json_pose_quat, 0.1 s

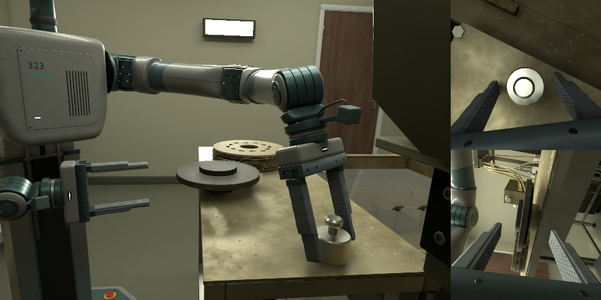R 427 40 37, 47 88 0, 0 0 -100, 81. L 851 103 24, 34 -6 -94, -17 -98 0, 92. Camera 988 -345 272, -62 76 -22, 77 64 2
{"right": {"position": [0.427, 0.040, 0.037], "rotation": [0.685, -0.687, 0.170, -0.172], "gripper": 0.081}, "left": {"position": [0.851, 0.103, 0.024], "rotation": [0.014, 0.981, -0.086, 0.174], "gripper": 0.092}}

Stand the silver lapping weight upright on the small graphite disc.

{"right": {"position": [0.428, 0.040, 0.037]}, "left": {"position": [0.850, 0.103, 0.024], "gripper": 0.052}}
